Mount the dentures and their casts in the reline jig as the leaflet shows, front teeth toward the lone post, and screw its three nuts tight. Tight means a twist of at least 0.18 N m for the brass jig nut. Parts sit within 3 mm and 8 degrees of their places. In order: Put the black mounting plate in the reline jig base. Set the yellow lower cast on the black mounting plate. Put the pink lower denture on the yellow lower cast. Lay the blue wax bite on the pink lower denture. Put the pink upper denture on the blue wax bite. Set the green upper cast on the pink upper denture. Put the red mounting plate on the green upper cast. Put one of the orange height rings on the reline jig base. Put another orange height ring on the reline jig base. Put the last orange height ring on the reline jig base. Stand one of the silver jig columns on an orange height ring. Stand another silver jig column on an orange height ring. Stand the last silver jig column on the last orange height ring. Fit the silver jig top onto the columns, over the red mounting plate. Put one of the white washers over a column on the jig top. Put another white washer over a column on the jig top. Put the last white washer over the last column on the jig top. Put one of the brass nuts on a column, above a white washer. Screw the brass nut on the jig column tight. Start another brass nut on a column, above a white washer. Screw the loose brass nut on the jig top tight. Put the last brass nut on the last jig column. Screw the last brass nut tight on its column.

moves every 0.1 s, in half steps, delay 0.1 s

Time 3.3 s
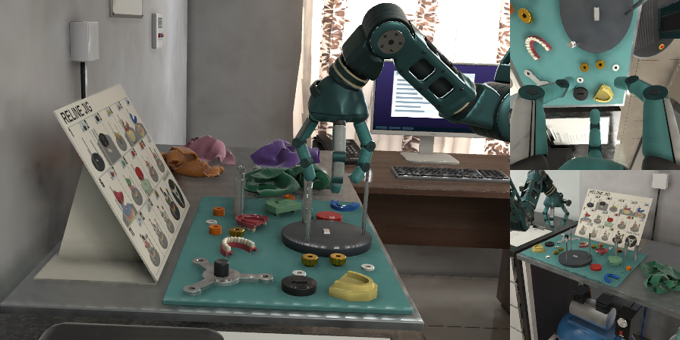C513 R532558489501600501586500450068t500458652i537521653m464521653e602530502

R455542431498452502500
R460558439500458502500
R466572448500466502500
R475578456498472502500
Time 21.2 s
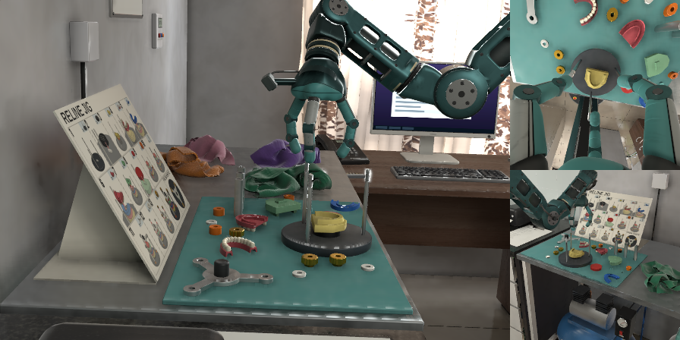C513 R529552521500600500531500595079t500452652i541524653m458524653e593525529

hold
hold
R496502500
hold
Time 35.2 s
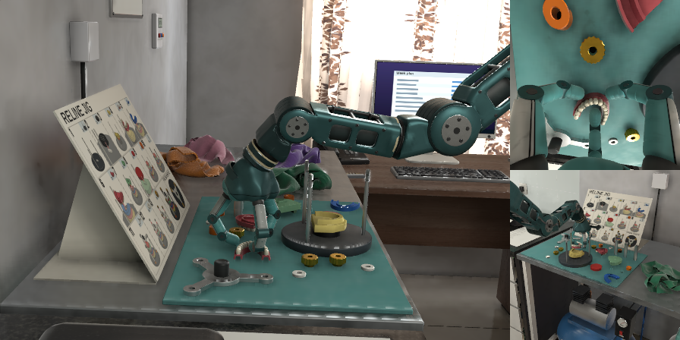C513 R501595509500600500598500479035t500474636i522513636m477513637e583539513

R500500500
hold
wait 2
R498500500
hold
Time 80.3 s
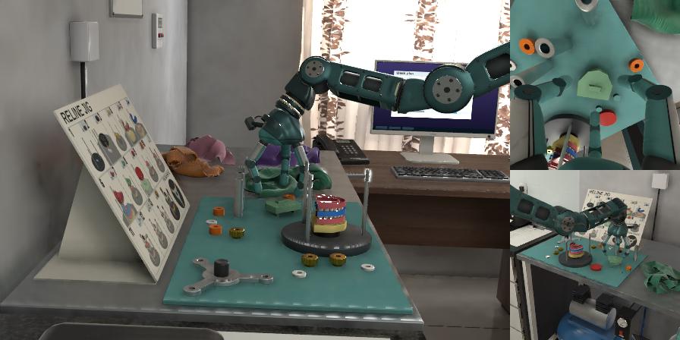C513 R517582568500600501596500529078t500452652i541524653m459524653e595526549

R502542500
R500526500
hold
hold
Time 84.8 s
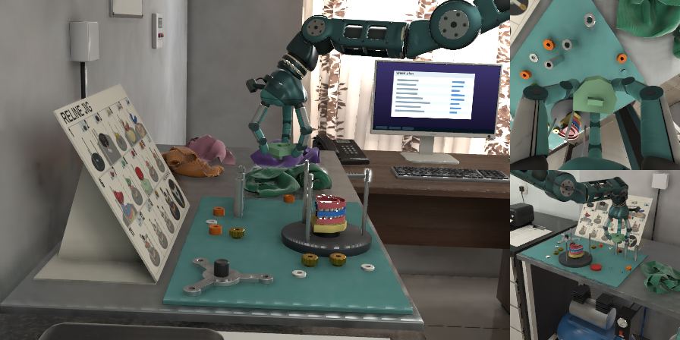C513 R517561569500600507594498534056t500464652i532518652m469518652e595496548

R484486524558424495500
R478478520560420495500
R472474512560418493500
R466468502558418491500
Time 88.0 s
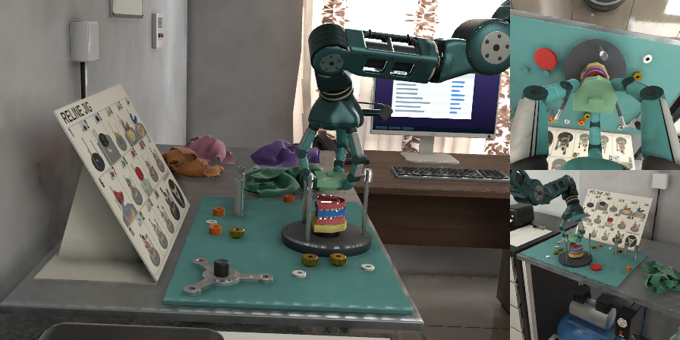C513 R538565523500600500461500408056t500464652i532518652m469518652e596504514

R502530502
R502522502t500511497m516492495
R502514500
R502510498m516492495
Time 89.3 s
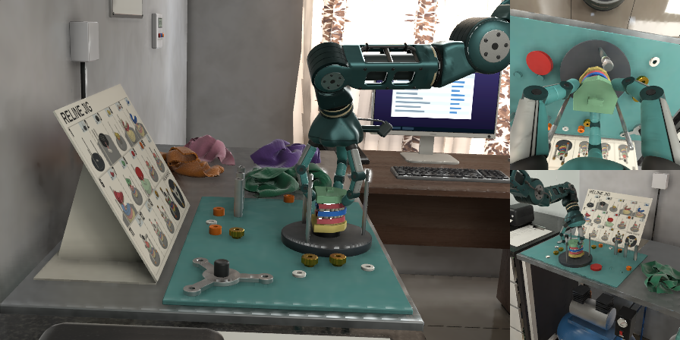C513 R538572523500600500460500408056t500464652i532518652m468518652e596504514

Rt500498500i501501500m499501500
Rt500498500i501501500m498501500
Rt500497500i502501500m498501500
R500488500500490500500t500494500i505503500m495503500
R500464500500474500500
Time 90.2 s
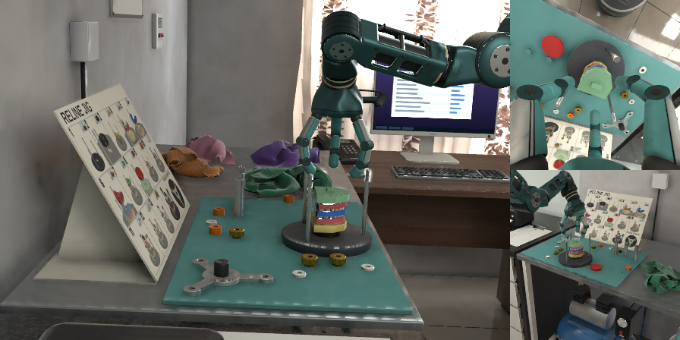C513 R538557525500600500489500401072t500456652i538522652m462522652e601510514

R513470596500474498500
R513500606500484498500
R511532598500488500500
R509562582500492500500
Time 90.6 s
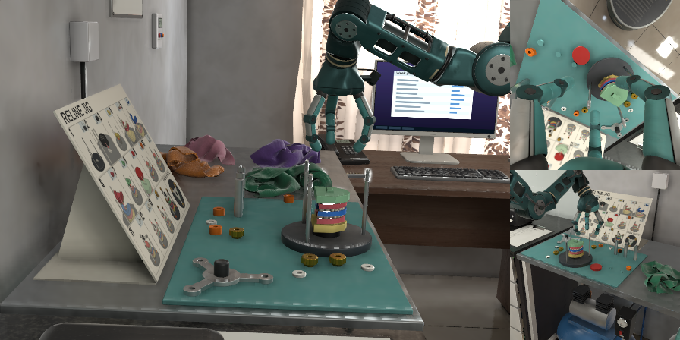C513 R541553545501600500507500400072t500456652i538522652m462522652e604514523

R507584556502494500500
R504600528
R502600508
R498586502
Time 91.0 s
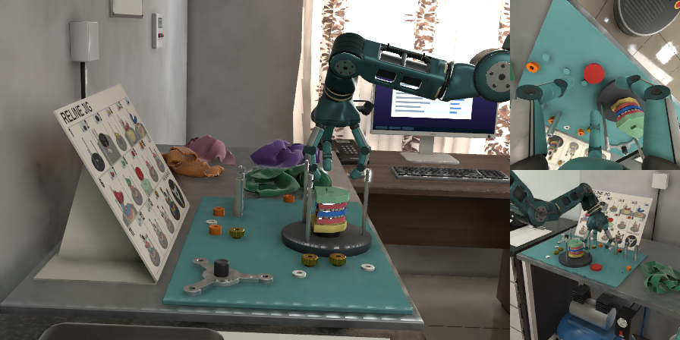C513 R542572555501600500511500401072t500455652i539522652m462522652e609517529

R498560500
hold
R500506498500500502500
hold
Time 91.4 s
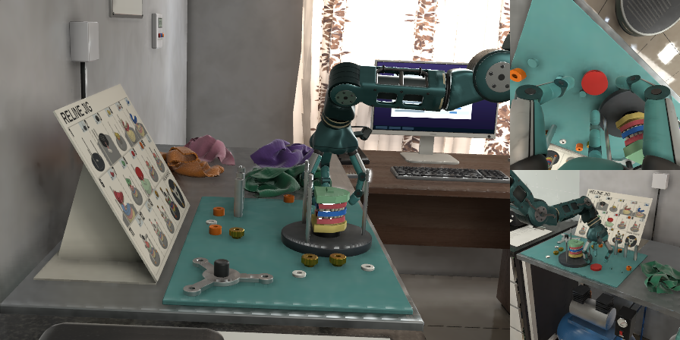C513 R542582556501600500511500401072t500456652i539522652m462522652e609517529

hold
R498520500t500501500i498499500m502499500
R498542502t500508499i490494498m510494498
R498548502t500502500i497498500m503498500
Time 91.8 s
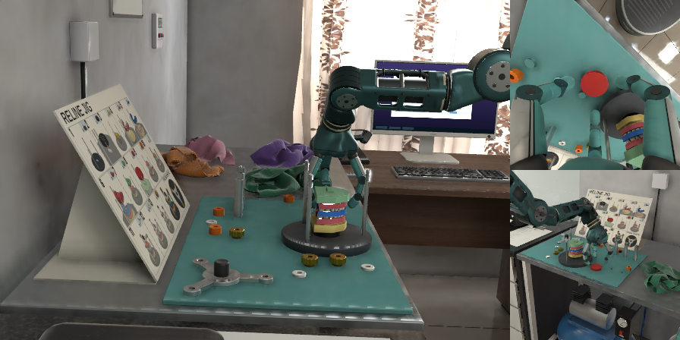C513 R542585555500600500511500401071t500456652i538522652m462522652e609517529

R500540500t500509499i489494498m511494498
R500522498t500497501i504502501m496502501
hold
Rt500495501
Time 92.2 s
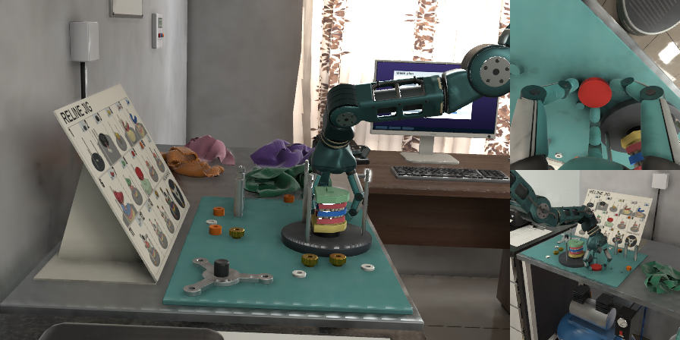C513 R542592556500600500511500401058t500461652i532518652m468518652e606515529

hold
hold
hold
R500502502
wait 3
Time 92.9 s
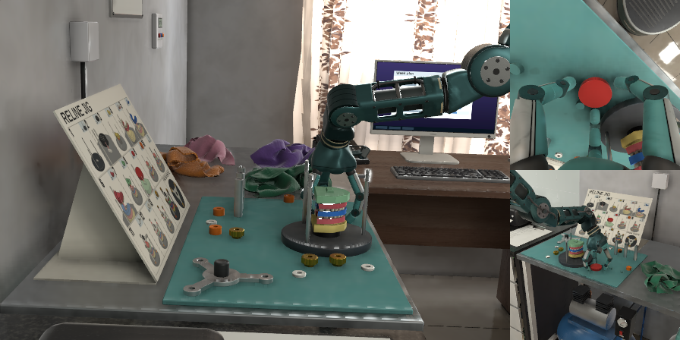C513 R542592556500600500511500401067t500458653i536521652m464521652e606515529

R500500500500502500500t500506500i495497500m505497500
Rt500511500i490494500m510494500
R500502500500502500500t500512500i490494500m510494500
Rt500503499i496498499m504498499
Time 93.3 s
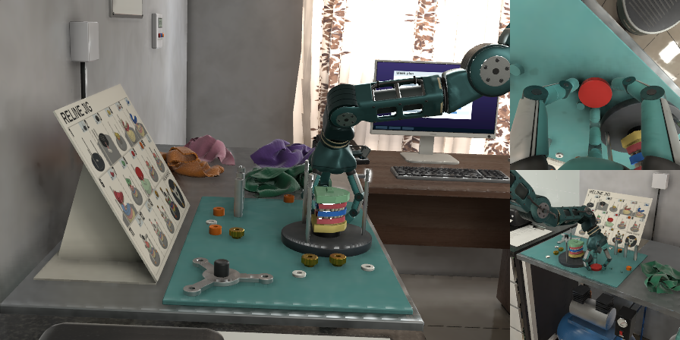C513 R542592556500600500510500401054t500465653i531518652m469518652e606515529

Rt500505498i492496498m507496498
R500498500t500508497i488493496m511494496
R500476498492502496500i489494497
R502452496480504490500
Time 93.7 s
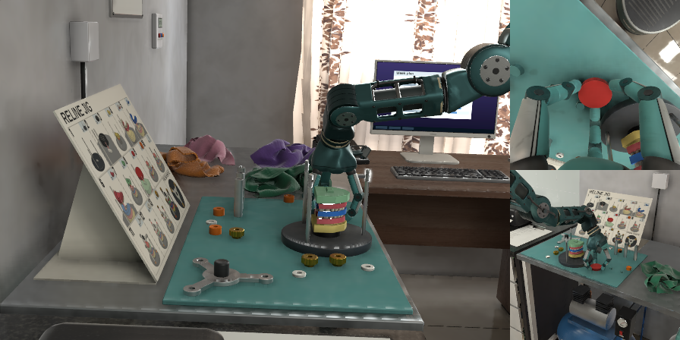C513 R542591555501600499509499400049t500467652i529517652m471516652e606515530

R516432496452508487500
R532422496424510485500
R542418495408508493500
R548422493404504503500
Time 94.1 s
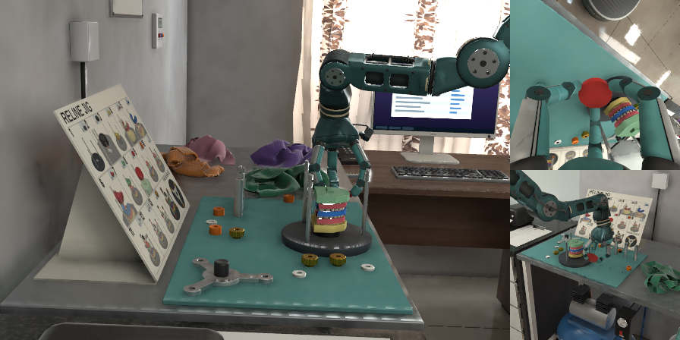C513 R546577553508591459502459409049t500468652i529516652m472516652e605512538

R550422485404500515500
R550418477406498527500
R548416471408498535500
R546414469411498537500
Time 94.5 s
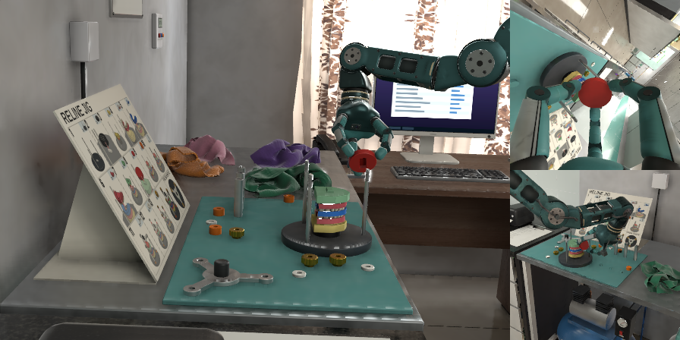C513 R556559548499545411512412455049t500467652i529516652m472516652e613513553

R544412471415498541500
R544412473417500543500
R544414477415504543500
R546416483415506541500
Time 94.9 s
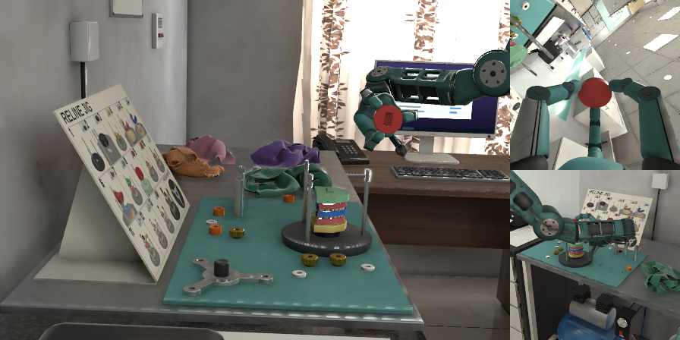C513 R566538542496484401541410513049t500467652i529516652m472516652e623518557

R540432489424506535500
R532450496438506527500
R518474498462504515500
R506492500
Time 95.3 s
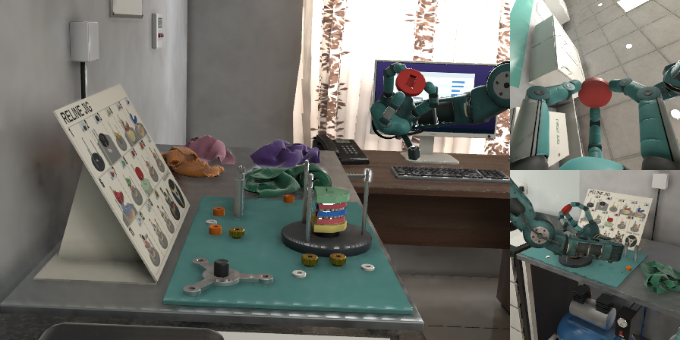C513 R574523540502438421561438549049t500467652i529516652m472516652e628523553

hold
hold
R490504486526486494500
R476508472556474485500
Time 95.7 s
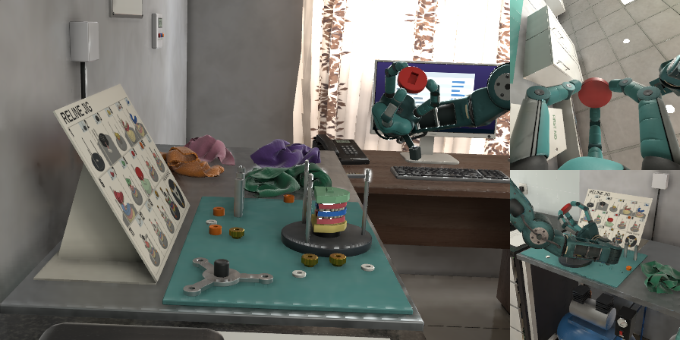C513 R574523540502438422561439551049t500467652i529516652m472516652e629523553

R454516469578476477500
R436528471590484473500
R426534477596492473500
R422536479598500475500
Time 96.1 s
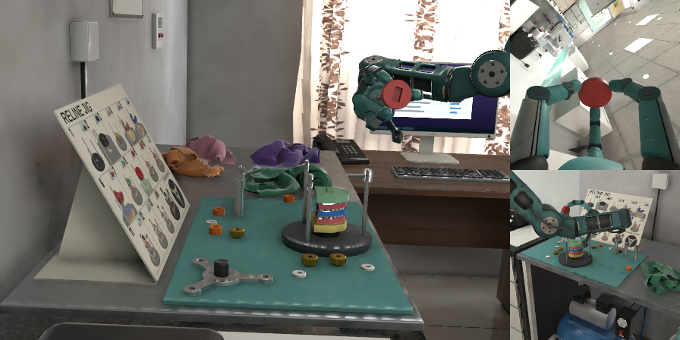C513 R563529533510491401541410513049t500467652i528516652m472516652e620518554

R422538479598508477500
R424540477598512479500
R432542469598516481500
R443548463598518487500
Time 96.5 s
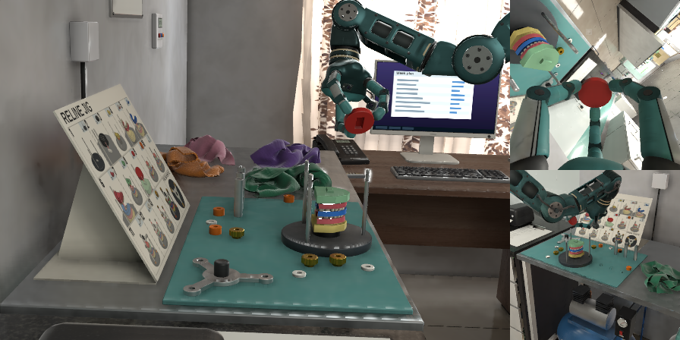C513 R546540529509557419524419446049t500467652i528516652m472516652e606511546

R453562463600514499500
R462572467598506509500
R480574476586496511500
R496566486570488509500
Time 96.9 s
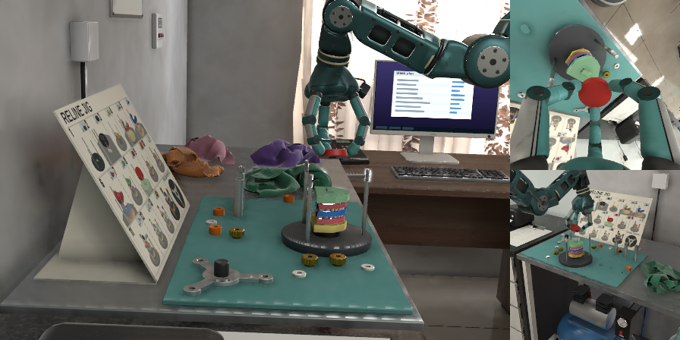C513 R536554523503597475517475405049t500467652i528516652m472516652e601511524

R504542496540490505500
Rm509493497
R502504504502498500500m509493497
Rm509493497
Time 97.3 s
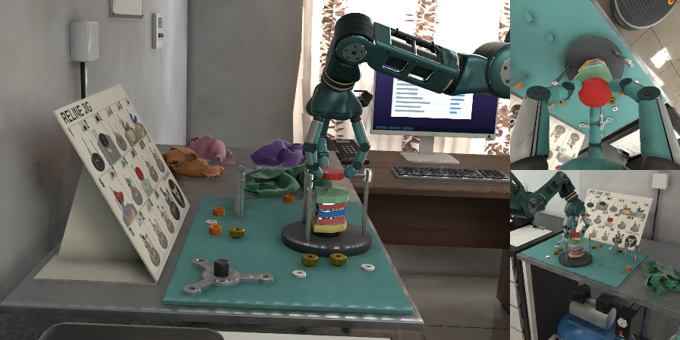C513 R536561523500600500523500403049t500467652i528516652m472516652e605514514

R502504500500500500500m509493497
R504518500m509493497
R504530502m509493497
R502528504m509493497
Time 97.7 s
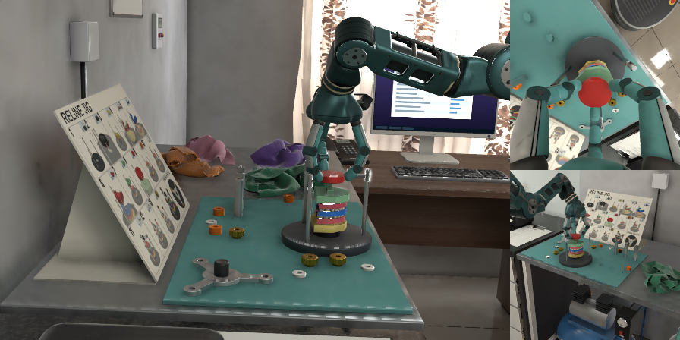C513 R537563523500600500523500403049t500467652i528516652m472516652e605514514

R500520502m509493497
R500516500m509493497
R500512500m509493497
R500506500m509493497
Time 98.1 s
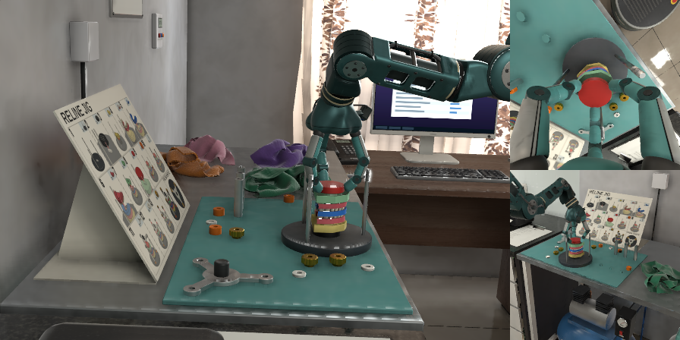C513 R537568524500600500523500403049t500467652i528516652m472516652e606515515

Rm509493497
Rm509493497
Rm509492497
Rt500505499i493495498m507494498
Rt500502499i497498499m502498499
R502504500500502500500t500499500i501500500m499500500
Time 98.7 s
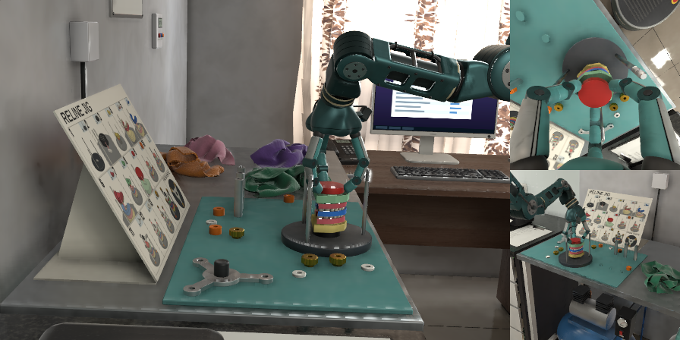C513 R537568524500600500523500403049t500467652i528516652m472516652e606515515

Rt500499500i501501500m499501500
Rt500498500i502501500m498501500
R500502500t500498500i502501500m498501500
R500496500500502500500t500495500i505503500m495503500
R500468500500512500500i506504500m495503500
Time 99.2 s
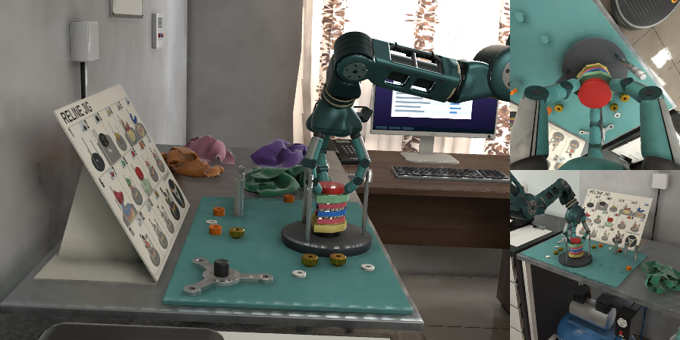C513 R537568524500600500522500402054t500464652i530517652m469518652e606515515

R500438510500518500500
R507442542500506500500t500498500i502501500
R513466580500490500500
R519486602500480498500
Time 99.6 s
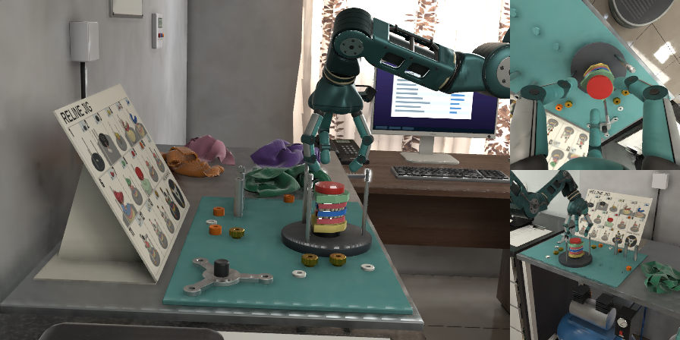C513 R538558529500600500517500401064t500460652i535520652m465520652e605514516

R520496610500476498500
R520500610500474500500
R521500608502476500500
R521502606502476500500
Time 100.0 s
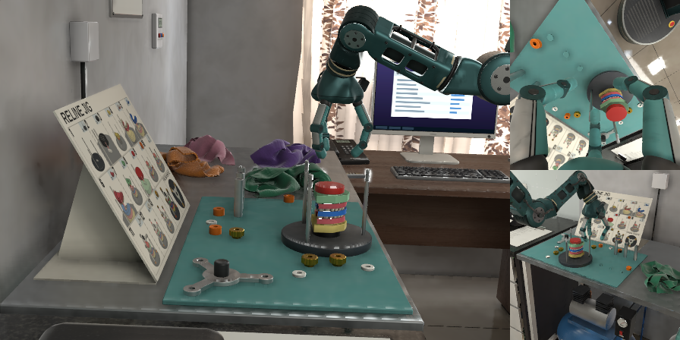C513 R542557553501600500534499406064t500460652i535520652m465520652e610518527

R519510604500476500500
R517530600500476502500
R515552592502478502500
R513574576502482500500
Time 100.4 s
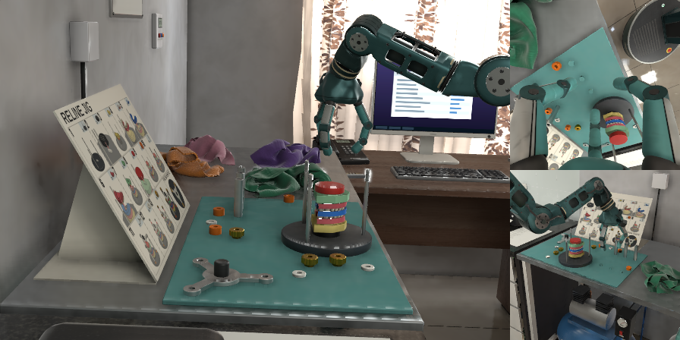C513 R546561575501600500550500413064t500460652i535520652m465520652e614520538

R511588560500486500500
R509586542500490502500
R506570526
R504542512502498502500
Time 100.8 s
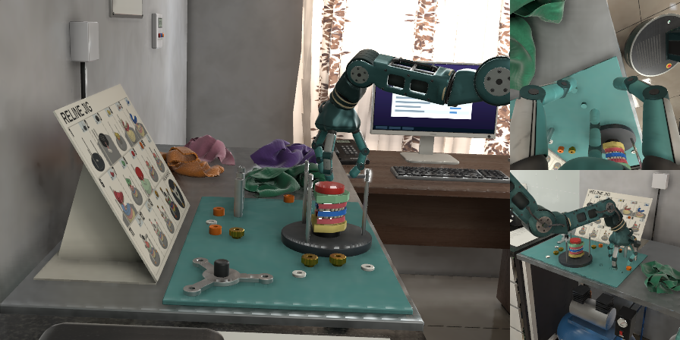C513 R548579587501600500558499419064t500460652i535520652m465520652e617520544

hold
hold
hold
hold
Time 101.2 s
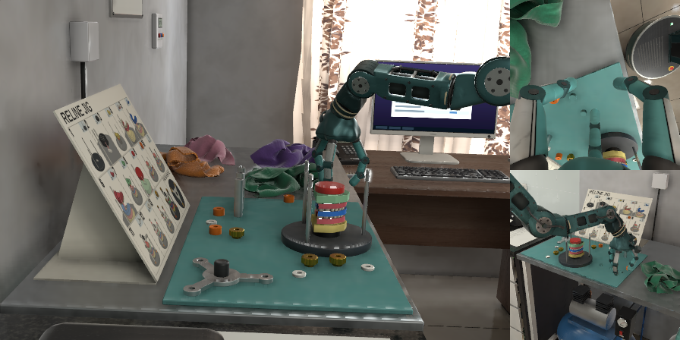C513 R549582588500600501559500419064t500460652i535520652m465520652e618521544

hold
B504500500
B517500500
B533500500
B544500500
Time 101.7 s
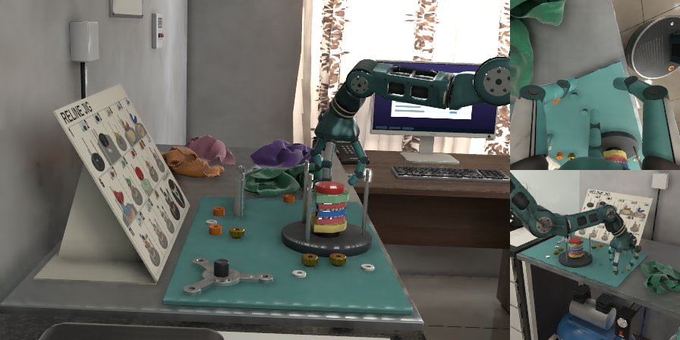C513 R547581588500600501559501419064t500460652i535520652m465520652e615521544

B548500500
B543500500
B531500499
B514500499
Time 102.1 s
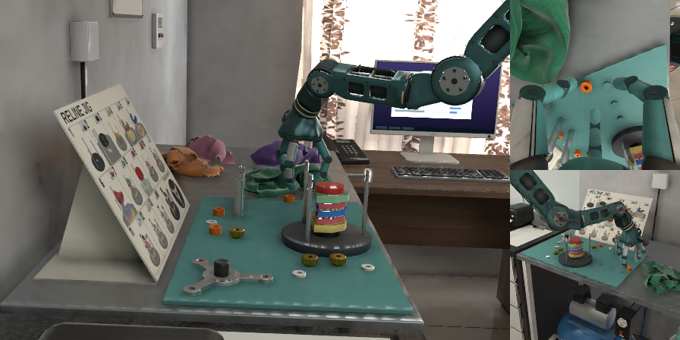C513 R525583589501600501559500419064t500460652i535520652m465520652e596521545

hold
hold
hold
hold
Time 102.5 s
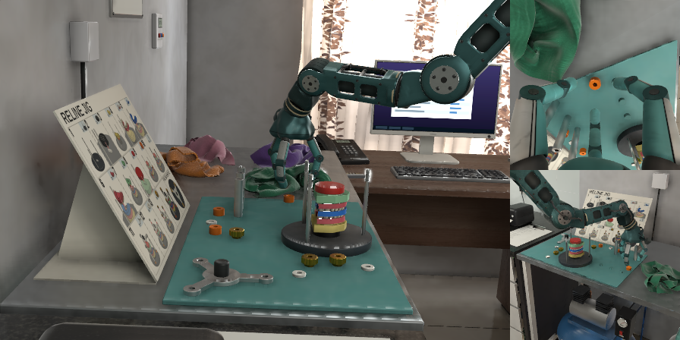C513 R524581589500600501558501419064t500460652i535520652m465520652e593521545

hold
hold
hold
hold
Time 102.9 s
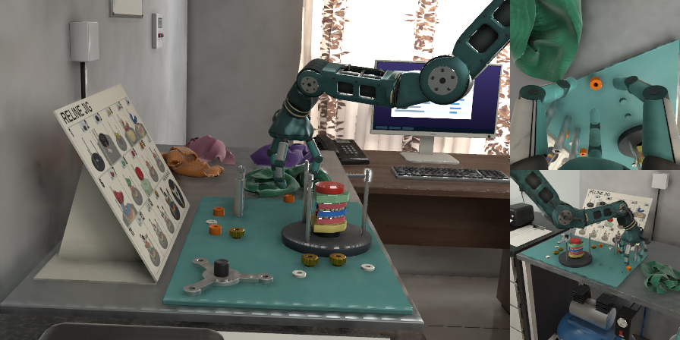C513 R523582589500600501558500419064t500460652i535520652m465520652e593521545

hold
Rt500502500i498499500m502499500
Rt500508500i493496500m507496500
Rt500511500i490494500m510494500
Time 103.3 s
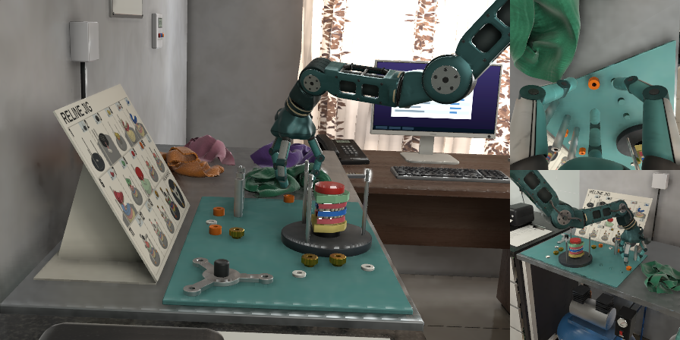C513 R524582589500600501558501419064t500460652i535520652m465520652e593521545

Rt500511500i490494500m510494500
Rt500502500i497498500m503498500
Rt500511496i486492495m514492495
Rt500502500i498499500m502499500
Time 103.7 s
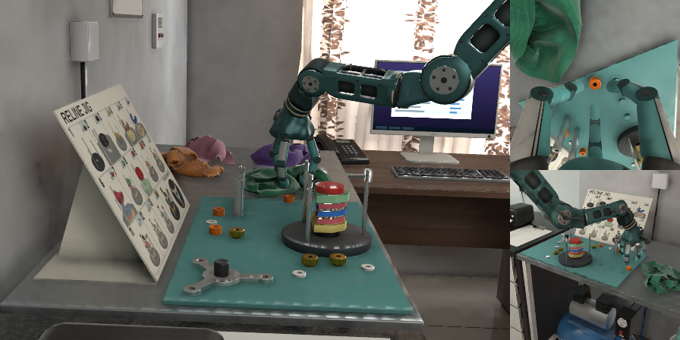C513 R523582589500600501558500419041t500471652i525515652m475515652e593521545

Rt500508498i490494497m510494497
Rt500497503i504502503m496502503
Rt500504499i494497498m506497498
R502502500t500497501i505503502m495503502
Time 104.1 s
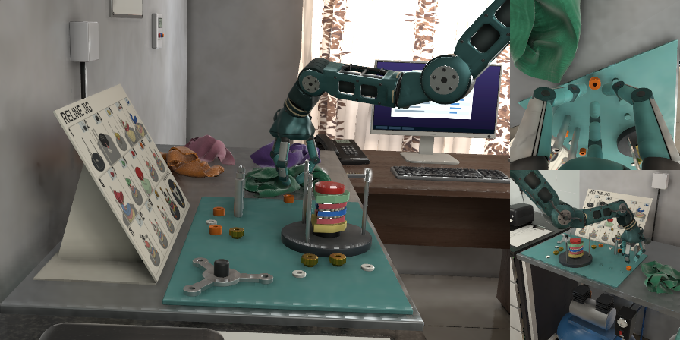C513 R523582589500600501558500419026t500477651i518510650m482510650e593521545

R502520498
R502540498m495503502
R500546498t500498501
R500540500
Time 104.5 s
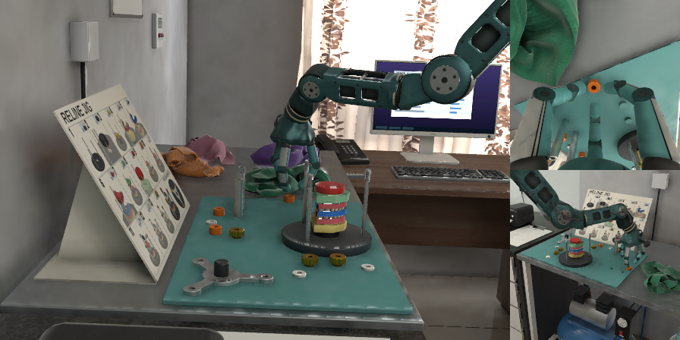C513 R524586589500600501558500419034t500475652i522513652m478513652e592521545

R500524500
hold
hold
hold
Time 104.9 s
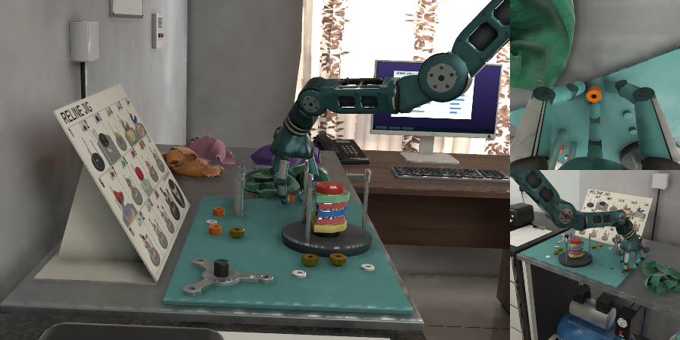C513 R524592589500600501558500419036t500473652i523513652m477513652e592520545

R498500498t500503500i498499500m502499500
Rt500508500i494496500m507496500
R496500500t500504500i497499500m503498500
Rt500504498i495497498m506497498
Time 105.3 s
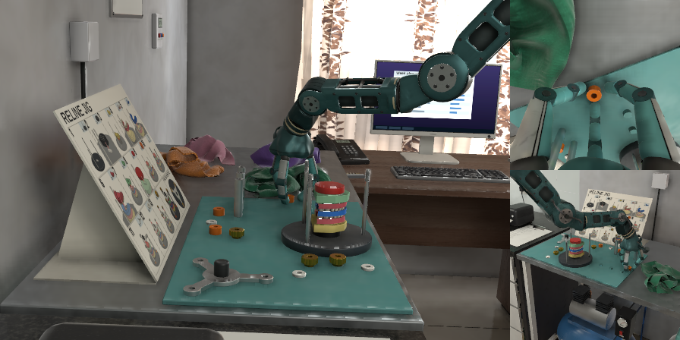C513 R523592589500600501558500419031t500476653i521512652m479512652e591520545

Rt500502500i499499500m501499500
R502494498t500504500i497498500m503498500
R504464492i498499501m502499501
R506432484t500504500i497498500m503498500
